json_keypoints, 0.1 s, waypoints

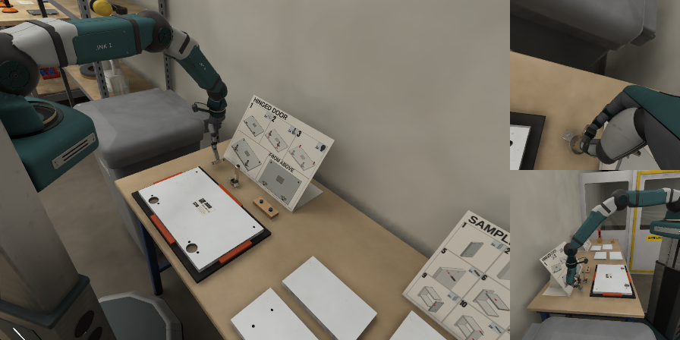R 616 -192 890, -50 -26 -82, 76 32 -57, 2, tips 15 34 124, 16 58 125, 6 44 65. Base. Camera -317 -545 1562, 77 14 -62, 26 -96 10
{"arm": {"points": [676.2, -160.5, 988.7, 607.4, -195.2, 896.1, 623.9, -188.4, 883.8], "thumb": [15.4, 34.4, 123.6], "index": [16.0, 58.4, 124.9], "middle": [6.4, 43.7, 64.9]}, "base": [0.0, 0.0, 0.000]}

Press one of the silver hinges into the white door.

{"arm": {"points": [669.0, -166.2, 1023.4, 603.9, -191.6, 925.3, 620.7, -187.8, 915.2], "thumb": [17.1, 45.3, 119.8], "index": [17.8, 47.3, 121.1], "middle": [6.4, 44.8, 63.0]}}
